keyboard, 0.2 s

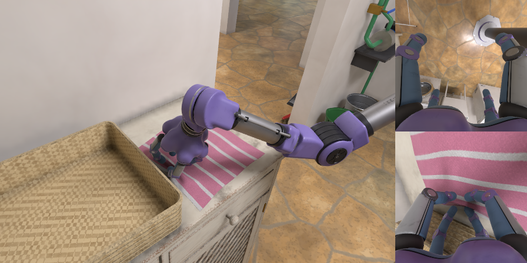R -47 608 591, -29 92 27, 0 28 -96, 35, tips 0 -29 178, 25 -1 178, -1 26 178, -28 0 179. L 536 323 -2, 0 100 0, -22 0 98, 195, tips 0 110 179, 110 0 179, 0 -110 179, -110 0 179. Camera 1632, 3 64 77, 100 -4 0

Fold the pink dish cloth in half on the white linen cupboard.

R> d3 f1 x6 thumb 0 3 0 index -3 1 0 middle 0 -3 0 ring 3 0 0
